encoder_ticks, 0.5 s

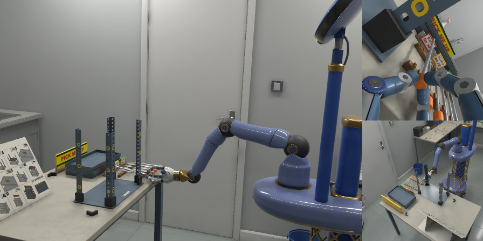R joints 15 77 7 79 -16 -59 60, 805 -77 36, 99 3 -10, 8 -86 50, 11, tips 0 -15 146, 9 5 145, -12 8 146. Torso joints 590. Base. Camera 7 1725 738, 32 -93 -20, -94 -33 3
2214,2925,2128,2944,1862,1376,2731,11,0,-15,146,9,5,145,-12,8,146,590,0,0,2048

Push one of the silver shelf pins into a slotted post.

2213,2930,2120,2970,1863,1263,2732,30,0,15,126,-24,-13,115,23,-15,114,589,0,0,2048
